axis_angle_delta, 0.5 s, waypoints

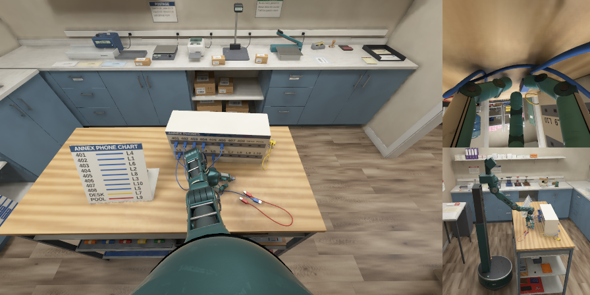R 539 -25 22, 20 -68 -71, 88 -18 43, 19, tips 0 -16 152, 18 11 152, -14 8 152. Base. Head 0 50. Camera 108 0 805, 64 0 -77, 0 -100 0

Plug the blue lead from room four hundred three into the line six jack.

position: 0.0 -0.1 0.1; rotation: 0.23 -0.97 0.00 17.5; gripper: 1.9; index: 0.1 0.1 0.0; middle: 0.0 0.0 0.0
base: 0.0 0.0 0.0
